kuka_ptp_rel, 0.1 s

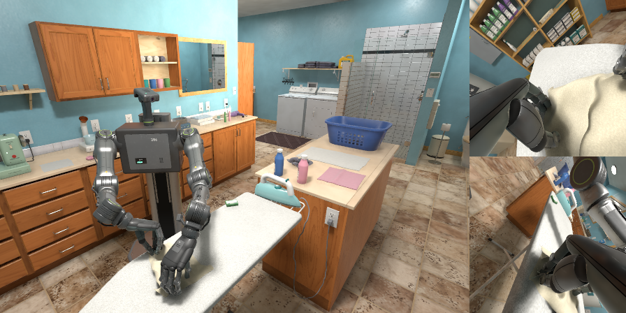R joints 75 -6 35 53 -87 -101, 769 159 901, 31 26 -91, -56 83 5, 0, tips 18 45 149, 26 59 149, 5 59 150, -15 58 145, -33 60 130. L joints 71 23 30 42 -70 -48, 925 277 898, 9 8 -99, -73 68 -2, 53, tips 17 -19 148, 25 -92 149, 5 -88 149, -15 -88 145, -32 -91 130. Torso joints 637. Camera 1574 435 1611, -93 6 -36, 7 100 -1

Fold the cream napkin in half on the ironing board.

R: PTP_REL {A1 0.07, A2 0.00, A3 -0.17, A4 0.04, A5 0.06, A6 -0.08}
L: PTP_REL {A1 0.05, A2 0.00, A3 -0.15, A4 0.01, A5 0.06, A6 -0.06}
L: GRIP(40.3)
L: SET_thumb({thumb_x -0.1, thumb_y -3.0, thumb_z 0.0})
L: SET_middle({middle_x 0.0, middle_y 3.6, middle_z 0.0})
L: SET_ring({ring_x 0.0, ring_y 3.6, ring_z 0.0})
L: SET_little({little_x 0.0, little_y 4.1, little_z 0.0})
